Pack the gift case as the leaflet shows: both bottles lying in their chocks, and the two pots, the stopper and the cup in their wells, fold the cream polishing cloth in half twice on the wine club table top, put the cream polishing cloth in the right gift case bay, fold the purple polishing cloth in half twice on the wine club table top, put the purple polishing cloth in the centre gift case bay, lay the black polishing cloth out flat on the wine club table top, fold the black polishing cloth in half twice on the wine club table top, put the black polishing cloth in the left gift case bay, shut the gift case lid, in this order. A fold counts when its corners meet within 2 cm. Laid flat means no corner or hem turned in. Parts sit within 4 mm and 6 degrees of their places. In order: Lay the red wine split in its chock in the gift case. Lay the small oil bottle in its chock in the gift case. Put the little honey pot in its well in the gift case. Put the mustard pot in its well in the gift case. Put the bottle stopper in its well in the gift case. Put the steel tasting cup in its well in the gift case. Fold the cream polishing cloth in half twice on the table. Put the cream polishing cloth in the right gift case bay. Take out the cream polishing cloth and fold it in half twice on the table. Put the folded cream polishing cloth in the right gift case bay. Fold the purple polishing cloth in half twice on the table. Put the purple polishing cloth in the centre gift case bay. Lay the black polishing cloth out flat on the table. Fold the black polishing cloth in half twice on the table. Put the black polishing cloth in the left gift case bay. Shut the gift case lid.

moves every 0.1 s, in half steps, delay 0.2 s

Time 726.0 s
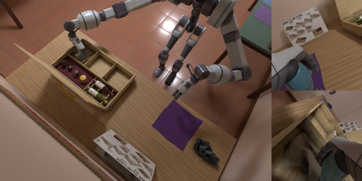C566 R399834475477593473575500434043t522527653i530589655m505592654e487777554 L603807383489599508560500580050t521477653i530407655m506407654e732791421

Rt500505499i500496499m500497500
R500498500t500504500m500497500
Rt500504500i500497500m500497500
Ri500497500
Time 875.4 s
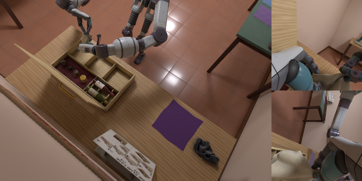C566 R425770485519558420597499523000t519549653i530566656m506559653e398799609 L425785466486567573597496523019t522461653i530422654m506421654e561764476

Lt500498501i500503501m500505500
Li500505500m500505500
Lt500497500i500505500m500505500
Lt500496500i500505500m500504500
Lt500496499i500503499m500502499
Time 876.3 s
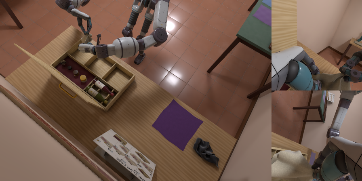C566 R425770485519558420597499523000t519549653i530566656m506559653e398799609 L425785466486567573597496523003t522453652i530431653m506429654e561764476

Lt500494498
hold
hold
hold
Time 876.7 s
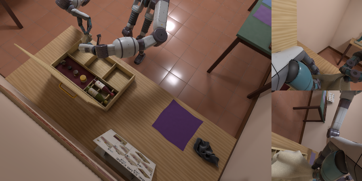C566 R425770485519558420597499523000t519549653i530566656m506559653e398799609 L425785466486567573597496523000t522450651i530431653m506431653e561764476

hold
hold
hold
hold
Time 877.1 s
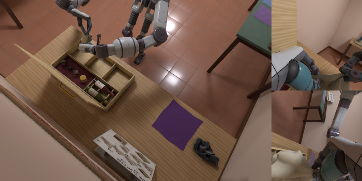C566 R425770485519558420597499523000t519549653i530566656m506559653e398799609 L425785466486567573597496523000t521450651i530431653m506431653e561764476

L500498500499500498500
R500496500 L499490498494500499500e501482494
R500492500 L499478498490500497500
R501486502 L500468497484500494500
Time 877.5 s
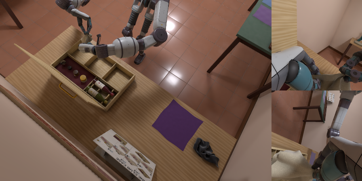C566 R425771485519558420597499523000t519549653i530566656m506559653e398799609 L425785466486567573597495523000t521450651i530431653m506431653e561763476

R500484503 L502462499481500494500
R498480501 L500458497478500494500
R498480501 L500458497478500494500
R500480500 L498460497478500494500
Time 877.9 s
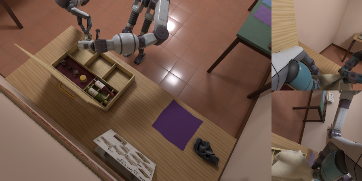C566 R425767485519558420597499522000t519549653i530566656m506559653e397798608 L425778465488575565597495524000t521450651i530431653m506431653e562757474

R502480499 L499460498478500494500
R502480499 L500460497478500494500e500452493
R502482499 L502460496478500494500e500452493
R500486500 L502466496482500496500e499462496
